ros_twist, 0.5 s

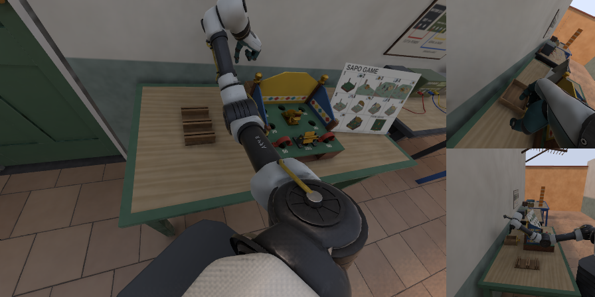R 541 -644 198, 20 -20 -96, -37 -92 11, 29, tips 15 16 125, 15 77 125, 6 43 74, -10 40 66, -21 39 59. Base. Head -46 46. Camera 154 -63 486, 31 -50 -81, -70 -70 16

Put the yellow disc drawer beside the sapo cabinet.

twist: {linear: {x: -0.001, y: 0.001, z: -0.072}, angular: {x: 0.00, y: 0.00, z: 0.00}}
gripper: {position: 0.029}
thumb: {thumb_x: 0.000, thumb_y: 0.000, thumb_z: 0.000}
index: {index_x: 0.000, index_y: 0.000, index_z: 0.000}
middle: {middle_x: 0.000, middle_y: 0.000, middle_z: 0.000}
ring: {ring_x: 0.000, ring_y: 0.000, ring_z: 0.000}
little: {little_x: 0.000, little_y: 0.000, little_z: 0.000}
cmd_vel: {linear: {x: 0.000, y: 0.000}, angular: {z: 0.000}}
head: {pan: 0.00, tilt: 0.00}
